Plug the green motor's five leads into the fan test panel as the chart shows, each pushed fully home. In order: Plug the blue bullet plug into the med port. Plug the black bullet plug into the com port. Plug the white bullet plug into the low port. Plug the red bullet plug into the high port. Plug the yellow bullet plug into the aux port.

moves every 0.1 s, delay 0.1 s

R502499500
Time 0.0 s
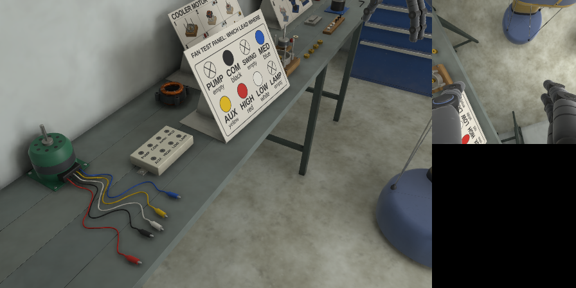C539 R632611532500600500555500417152t500408677i515590678m485590678e640528642

B501501499
B502504498
B504508496
B507512493
B509516491
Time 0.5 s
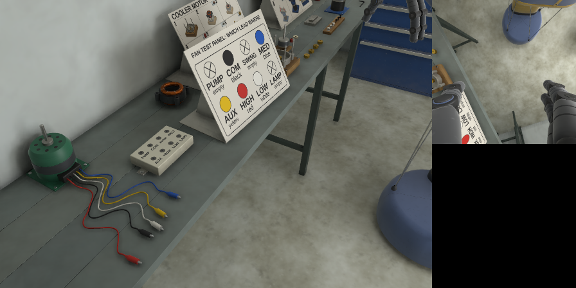C539 R632610530501600500554500416152t500408677i515590678m485590678e642528639

B511521489
B513525487
B515528485
B518532483
B520535481
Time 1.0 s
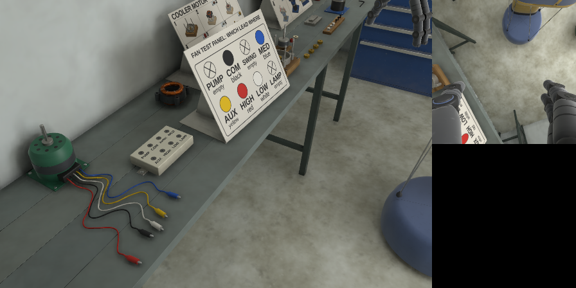C539 R632610522501600500550500413152t500408677i515590678m485590678e647528630

B521538479
B523542477
B525545475
B527548474
B529551472
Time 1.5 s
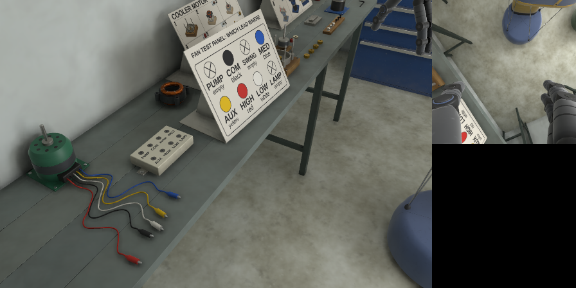C539 R630610508501600500542500409152t500408677i515590678m485590678e655528615

B530553471
B531556470
B533558469
B534559467
B535561466
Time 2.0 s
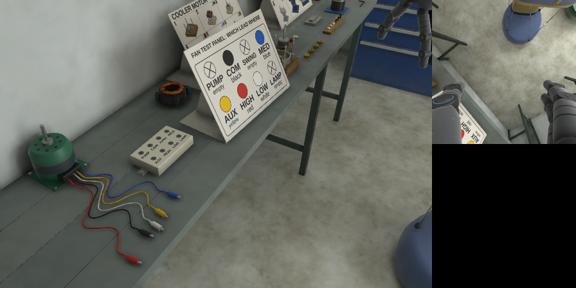C539 R626611490501600500531500405152t500408677i515590678m485590678e664528594

B535563466
B536563466
B537564465
B537565464
B538566463
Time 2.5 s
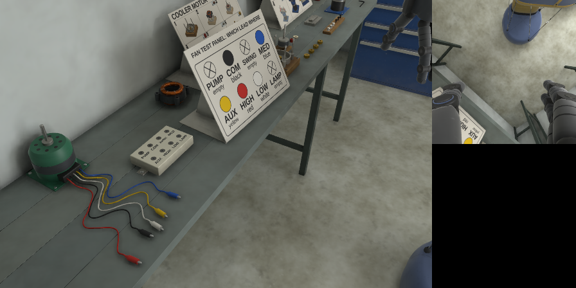C539 R620611471501600500518500402152t500408677i515590678m485590678e670528569

R501498498 B538566464
B537566464
B538566464
B537565465
B536564465
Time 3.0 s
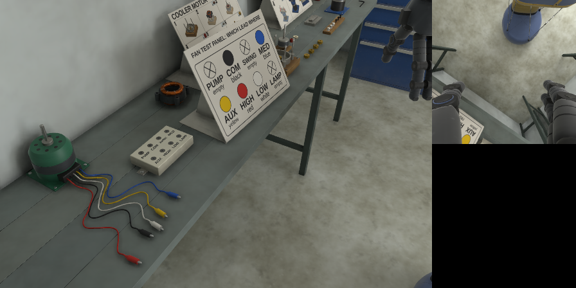C539 R610610452501600500505500400152t500408677i515590678m485590678e673528542

B536562466
B536562466
B534559467
B533558468
B532556470
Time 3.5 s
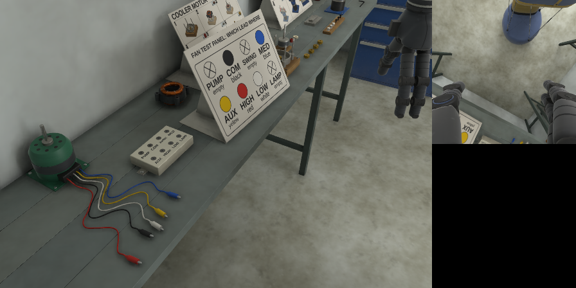C539 R599610436501600500492500400152t500408677i515590678m485590678e673528518

B531554470
B529551472
B527549473
B525546475
B524543477
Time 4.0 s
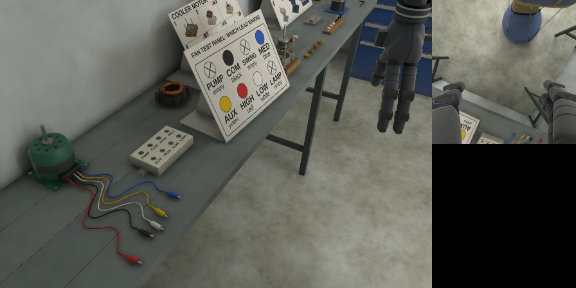C539 R588610424501600500482500402152t500408677i515590678m485590678e671528497

B522539479
B520536480
B518533482
B516529484
B514525486
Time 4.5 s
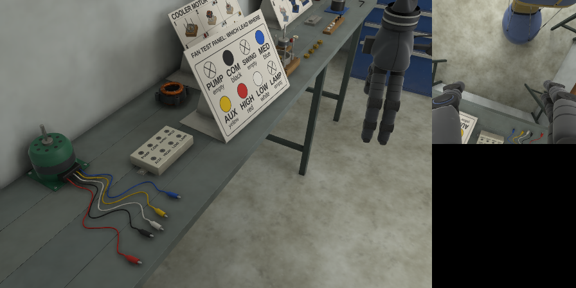C539 R580610416501600500475500403152t500408677i515590678m485590678e668528483

B512522488
B510518491
B507513493
B505509495
B503505497
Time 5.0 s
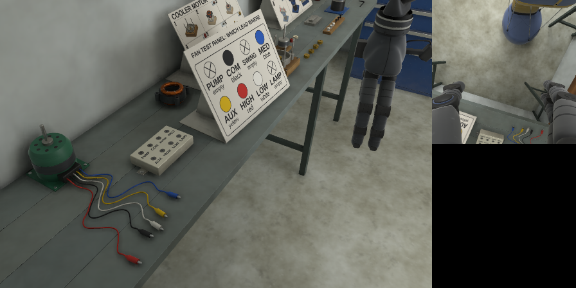C539 R576610413501600500471500404152t500408677i515590678m485590678e666528477

hold
hold
hold
hold
hold
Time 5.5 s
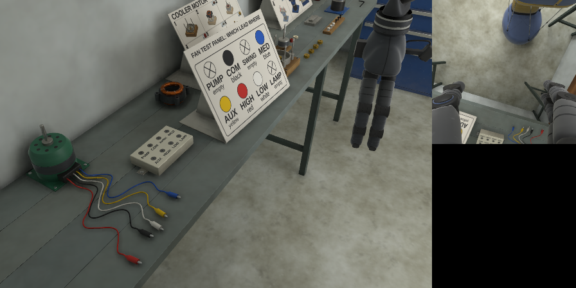C539 R576610413501600500471500404152t500408677i515590678m485590678e665528476

hold
hold
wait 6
R493500499500496500500t500503500i500497500m500497500e500495494
R483501500500492500500t500512500i500489500m500489500e499487485
R472502501500488500500i500489500m500489500e495480476
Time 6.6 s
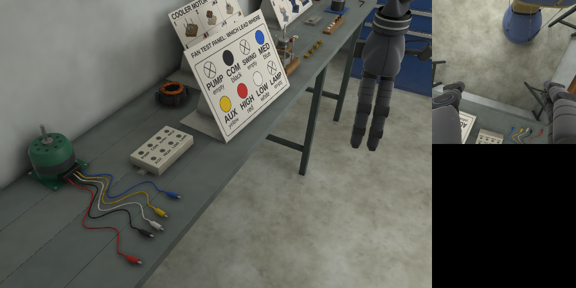C539 R574611413501600500475500403152t500410677i515588678m485588678e665525473

R464503502500484501500t500510499i500489499m500489499e486483476
R461504504500482501500t500508499i500490499m500490499e478491482
R462505505500481501500t500507500i500489500m500489500
R463506505501481501500t500506500i500488500m500488500
R464506503501481501500t500506500i500488500m500488500e470505493
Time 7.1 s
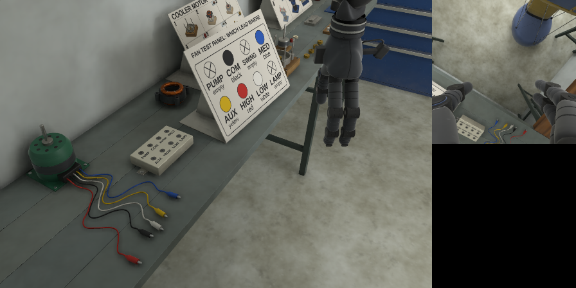C539 R554614415502600500506499400120t500426677i515569678m485569678e653519461

R465506501500481501500t500507500i500488500m500488500
R466507502500481501500t500508500i500488500m500488500
R467507502500481502500t500508500i500488500m500488500
R467508502500481502500t500509500i500488497m500488497
R469508502501481501500t500509500i500488491m500488491
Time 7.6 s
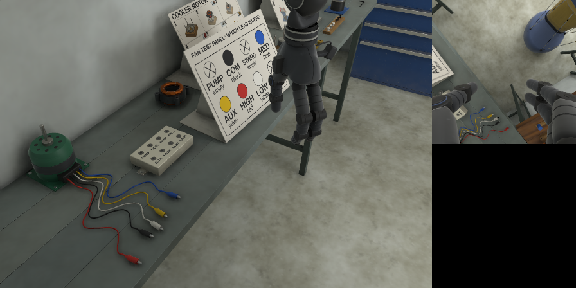C539 R535618416501600499541499409091t500437677i515551678m485551678e638521455

R470509502501481501500t500510500i500487486m500487486e476502484
R471507501500481501500t500509500i500488486m500488486e479502485
R473506502500481501500t500511495i500489490m500489490e478504487
R473507502501482501500t500512489i500490495m500490495e475512496
R473509502501482501500t500512485i500491498m500491498e474515498
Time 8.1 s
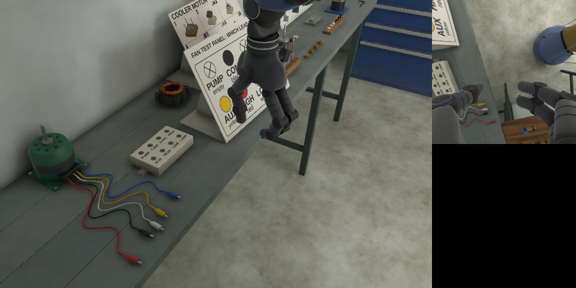C539 R519622418501600500570499429055t500453674i515531661m485531661e625523447

R474511502500481501500t500512487i500495500m500495500
R475510501500481501500t500510492i500495500m500495500
R476509501500482501500t500508496i500496500m500496500e477511492
R476509501500482501500t500506499e477513493
R477511502501481501500t500505500e476517497
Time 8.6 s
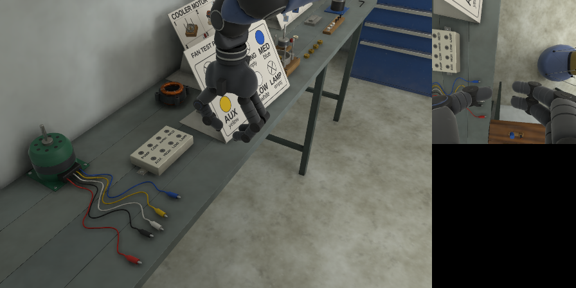C539 R504628419501600500591499458029t500470658i515522660m485522660e613528441

R478511502501481501500i500501500m500501500e477517497
R479512501500481501500t500504499i500498499m500498499
R480511501500481501500t500503500i500499500m500499500e479514494
R481511501500482501500t500503499i500498500m500498500e479517497
R482512501500482501500t500506497i500495498m500495498e480515495
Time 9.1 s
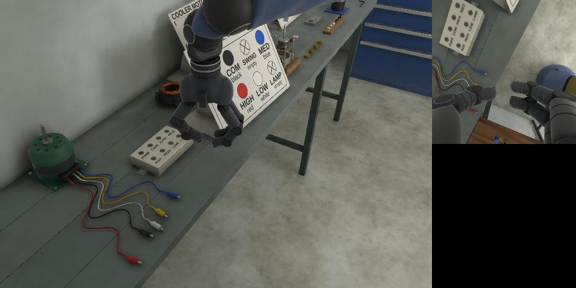C539 R492635421500600500600500493022t500476658i515520659m485520659e602535438

R483512501501481501500t500501500i500499500m500499500e481514493
R484512501501481501500t500500501i500502501m500502501e480517497
R485512501500482501500e482516497
R485512502500482500500i500502501m500502501e482518497
R487512500500481500500e482519498
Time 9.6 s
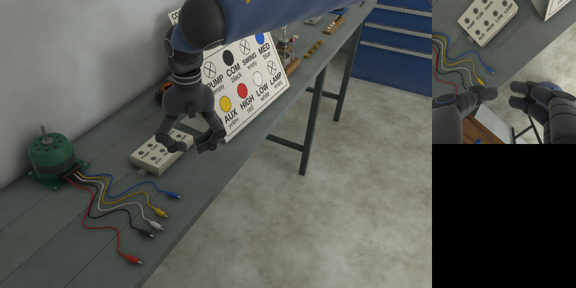C539 R483643422500600500596500528020t500478658i515521660m485521660e594542435

R487513499500481501500
R488513500501481501500e486514495
R489512500501481501500e485517497
R489513499500482500500e485518497
R490513500500482500500e486517497
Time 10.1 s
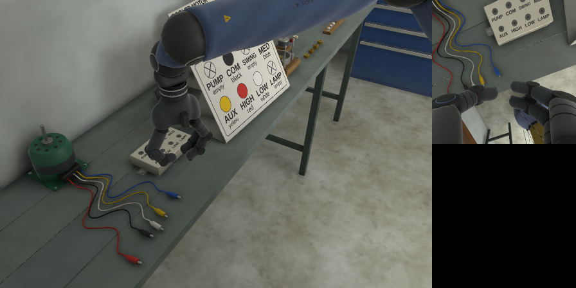C539 R475650422500600500580500560020t500478658i515521660m485521660e587549433

R491514499500481500500e487517499
R492513500500481501500e489515499
R493513500500482501500e488516500
R493515500500483501500e487518500
R492516500500485500500e488517498
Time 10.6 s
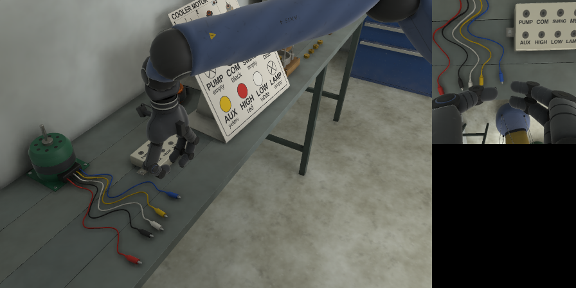C539 R470659423500600500552500585020t500478658i515521660m485521660e582556433

R494517499500489500500e488516497
R495517498501494501500e489518502
R496518499501497501500e489523506
R497517500e490522506
R498515500e492516503
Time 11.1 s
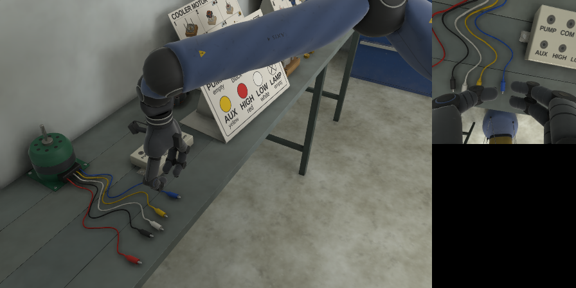C539 R467669423500600500542500591020t500478658i515521660m485521660e577565435

R500510498
R501505498
R501502499
hold
hold
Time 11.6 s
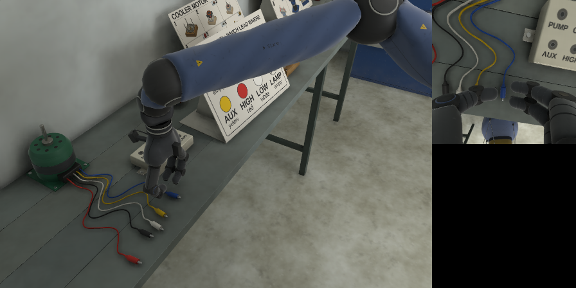C539 R466674423500600500542500591020t500478658i515521660m485521660e577567436

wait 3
R501497498
hold
R501497498
hold
hold
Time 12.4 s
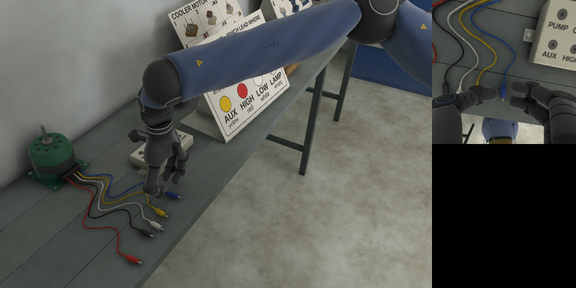C539 R466673423499600500542500591020t500478658i515521660m485521660e577566436

R501505498
R500512498
R500514498
R500512499
R501509499
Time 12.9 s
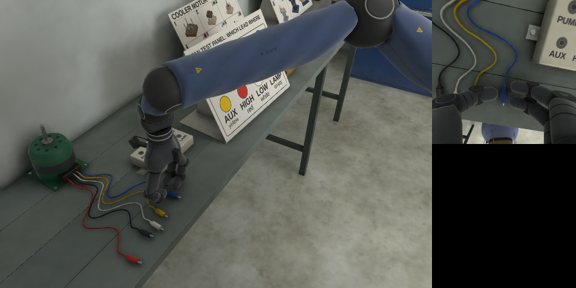C539 R466679422500600500542500591020t500478658i515521660m485521660e576569437

R501506499
R501503498
hold
hold
R501498499t500505500i500496500m500496500
Ri500495500m500495500
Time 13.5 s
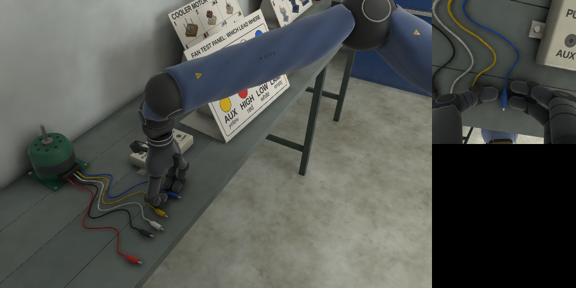C539 R466681422499600500542500591020t500478658i515521660m485521660e575570437

Rt500505500i500495500m500495500
Rt500503500i500495500m500495500
Rt500503500i500495500m500495500
Rt500503500i500495500m500495500
Rt500503500i500495500m500495500
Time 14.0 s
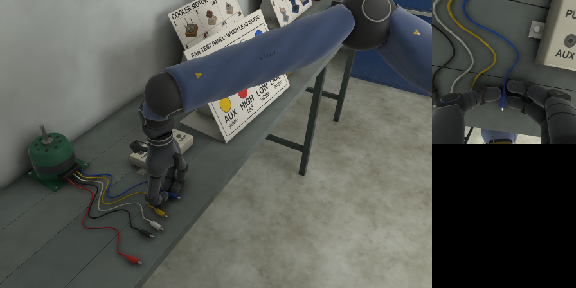C539 R466681422499600500542500591006t500484658i515513660m485513660e575570437

Rt500498500i500495500m500501500
Ri500495500
Ri500494500
Ri500494500
Rt500503499i500499499m500498499
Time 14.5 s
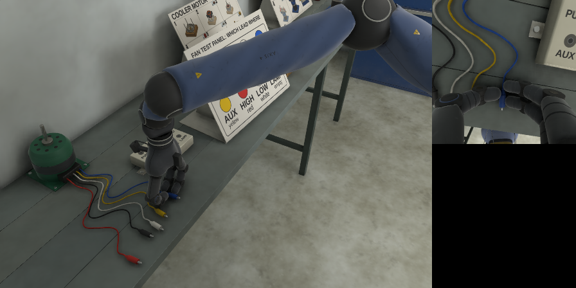C539 R466681422500600500542500591005t500483659i515506661m485514660e575570437

Rt500505498i500499498m500496498
hold
hold
Rt500503499m500497499
hold
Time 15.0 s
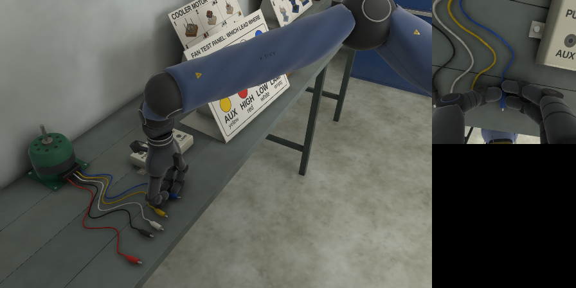C539 R466681422499600500542500591001t500485658i515505660m485512660e575570437

hold
Rt500503499i500498499
R501496499
R502493499m500496499
R502490499
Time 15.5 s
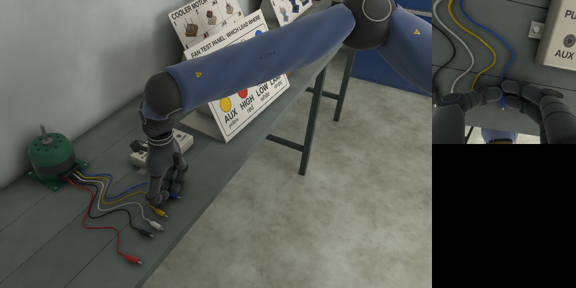C539 R466680422500600500542500591001t500485658i515505659m485512660e576570437

R501489499
R500490499t500504498
R500493499
hold
hold
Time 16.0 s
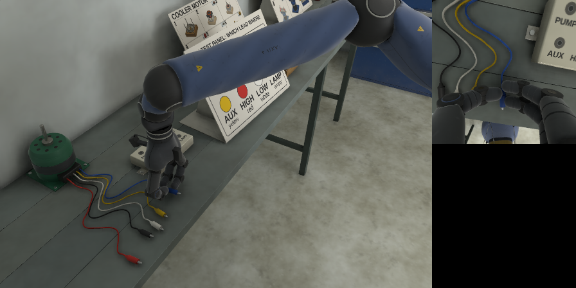C539 R466677422499600500542500591001t500485659i515505659m485512660e576568436

hold
R501494500t500505498i500497499m500495498
R501488503t500505497
R502482508501500503500i500496498
R503480513503500506500t500506497m500494498
R504480516506501511500
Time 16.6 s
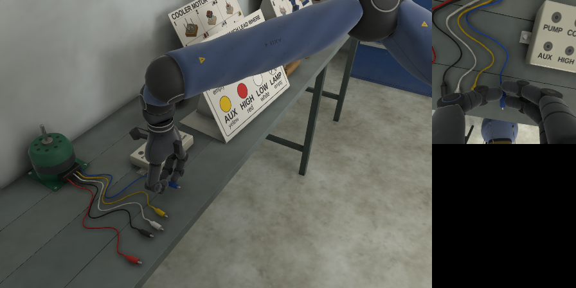C539 R466671426495600502542500591000t500486659i515504659m485512660e580564440

R504482515508501515500e526495538
R505483516509501517500i500496498m500494497e529497541
R505485518509502517500t500508496i500495498m500493497
R505486518509502517500t500509495i500495497m500492496
R506487519509501517500t500510494i500494496m500491495
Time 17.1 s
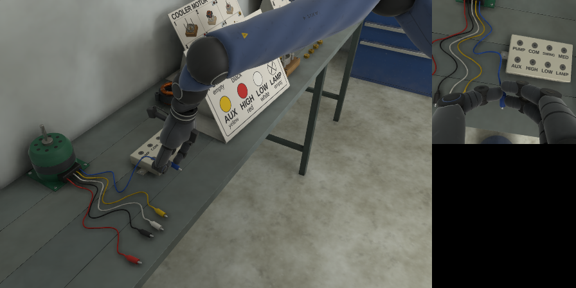C539 R467662437466592518545499589000t500486659i515503659m485512661e596558458

R506489520509501517500t500511493i500493496m500489495e526501530
R506490522509502518500t500512492i500492495m500489494e523515536
R505493523509502517500e520527540
R504496524510501517500i500493496m500489494e518527535
R504497524510501517500
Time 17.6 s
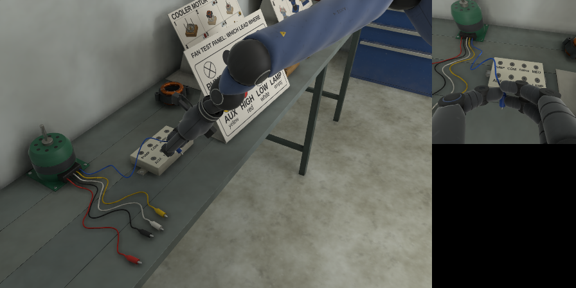C539 R469658450440573533547499588000t500487659i515502659m485511660e609565476

R504497523510502517500
R502498523509502518500e514519522
R501500523509501518500e513533528
R500502525510501517500e512535527
R498503524510501517500e511529522
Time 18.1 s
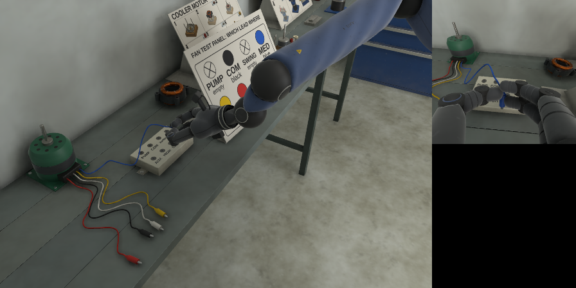C539 R469657464423545545550500587000t500486659i515502659m485511660e617575489

R497503521510501518500e511535523
R496503521510501518500e513542525
R496505520509501516500e511533519
R495504518508501515500e501511505
R494504515507501513500e494498496
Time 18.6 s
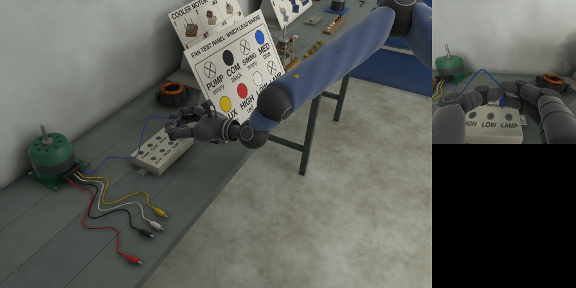C539 R466658475416514552553502585000t500487659i515501659m485511660e621590498

R492503513505500510500e490496493
R491504512503499506500e489497492
R490503510502499503500e489497492
R492502506e491499494
R494501503e493501496
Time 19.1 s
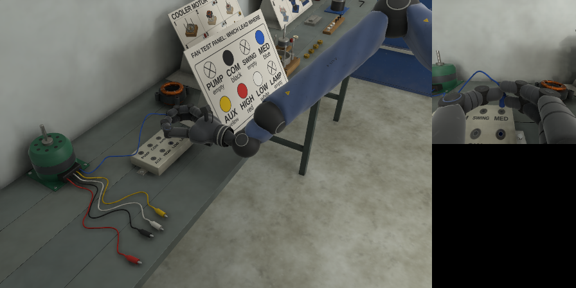C539 R461660482415503553553503585000t500487659i515501659m485511660e617589495

Re495503498
hold
Rt500510494i500495497m500490496
R500498499t500507496i500498499m500493497
Rt500506496
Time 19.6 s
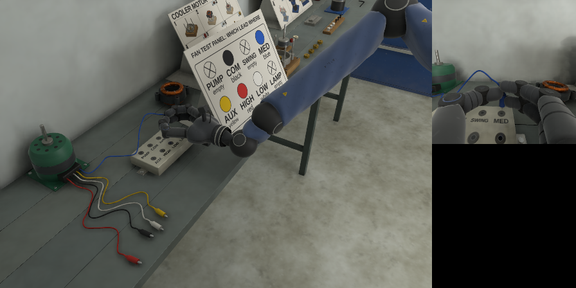C539 R460661482415503552552503585000t500486659i515502659m485511661e616589495

R499501499501500499500
R498504499503500497500
R499505500502500496500
R500503499501500498500
R501503499
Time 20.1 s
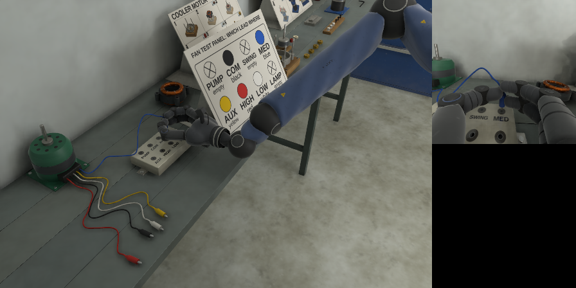C539 R460663482415505552552498585000t500486659i515502659m485511661e615590494

R501504499
R501505499
R500506499t500508496i500497498
R500508499t500509495i500496498m500492497
R500511499t500510494i500495497m500491496
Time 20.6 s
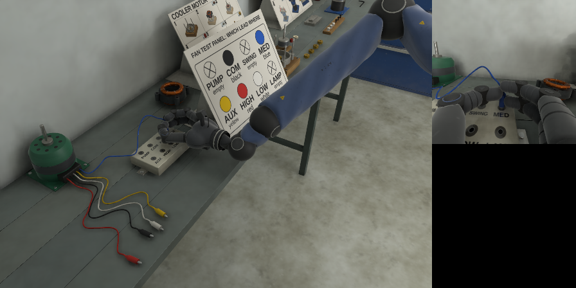C539 R460665482415504552552499585000t500486660i515502659m485511660e614590493

R500510499t500511493i500494496m500490495
Rt500512493i500493496m500489495
R500503499t500513492m500489494
R500500499
R500498499
